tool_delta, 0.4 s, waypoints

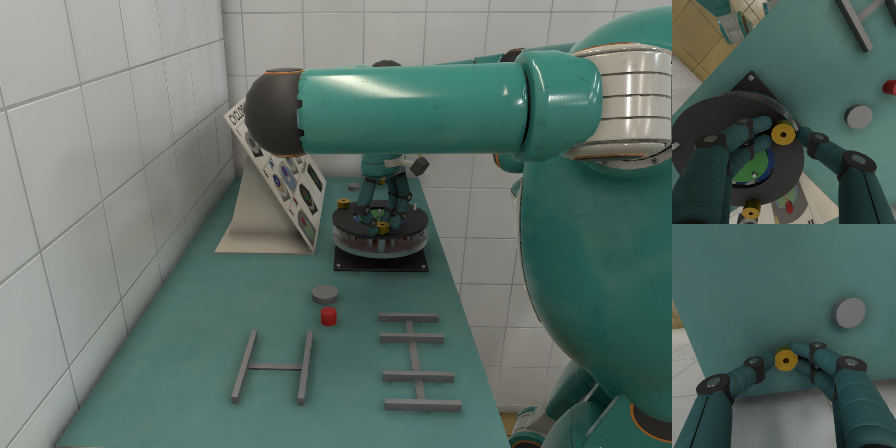R 117 433 1315, -4 100 0, -99 -4 10, 16, tips 0 -17 144, 12 16 146, -12 17 146. L 77 360 842, 0 100 0, -71 0 -71, 27, tips 0 23 145, 12 -22 147, -12 -21 146. Base. Camera 452, 0 39 92, 100 0 0

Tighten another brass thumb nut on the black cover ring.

R500500500500500500485t500512495i500492497m500488496 L500500500500500515490t500495500i500505500m500504500 B500500500
